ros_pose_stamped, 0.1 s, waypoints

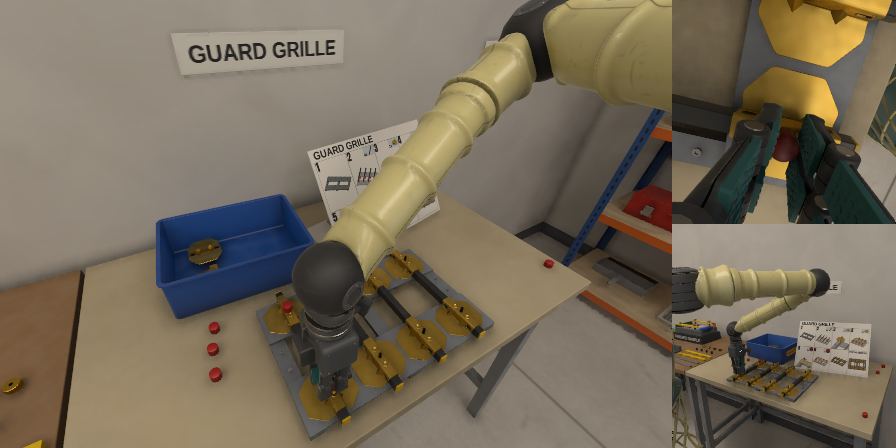R 477 -310 58, 0 0 -100, -76 65 1, 16. Base. Camera 374 -73 555, 30 -75 -58, -92 -38 1
pose: {position: {x: 0.4769, y: -0.3103, z: 0.0582}, orientation: {x: 0.419, y: -0.908, z: -0.003, w: 0.001}}
gripper: {position: 0.0163}
base: {forward: 0.0000, left: 0.0000, turn_left: 0.000}

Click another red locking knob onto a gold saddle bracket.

pose: {position: {x: 0.4767, y: -0.3099, z: 0.0615}, orientation: {x: 0.419, y: -0.908, z: -0.002, w: -0.001}}
gripper: {position: 0.0003}
base: {forward: 0.0000, left: 0.0000, turn_left: -0.001}
